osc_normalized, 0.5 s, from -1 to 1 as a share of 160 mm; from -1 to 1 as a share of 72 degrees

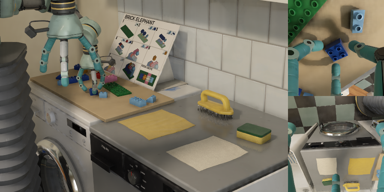R 401 -376 318, 0 0 -100, 0 100 0, 142, tips 0 -82 147, 71 41 147, -71 41 147. L 404 310 41, 0 0 -100, 22 -97 0, 52, tips 0 34 147, 29 -17 146, -29 -17 147. Base. Camera 554 -1562 664, 3 94 -34, 100 -4 -3

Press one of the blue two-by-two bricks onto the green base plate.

[0.000, 0.000, 0.000, 0.000, 0.000, 0.000, -1.00, 0.000, 0.000, 0.000, 0.000, 0.000, 0.000, 0.000, 0.000, 0.000, -0.002, 0.000, -0.005, 0.000, 0.000, 0.000, 0.54, 0.000, -0.074, -0.003, -0.063, 0.035, -0.002, 0.070, 0.045, -0.001, 0.000, 0.000, 0.000]
